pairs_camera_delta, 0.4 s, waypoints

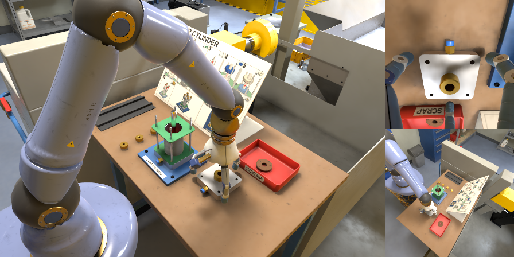R 71 138 801, -3 77 64, -17 -63 76, 128, tips 0 -72 147, 62 36 146, -62 36 147. Base. Camera 646, 3 -77 -64

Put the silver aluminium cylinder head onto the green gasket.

position x=-1 y=+7 z=+6 thumb thumb_x=+0 thumb_y=+1 thumb_z=+0 index index_x=+0 index_y=+1 index_z=+1 middle middle_x=+0 middle_y=+0 middle_z=+0
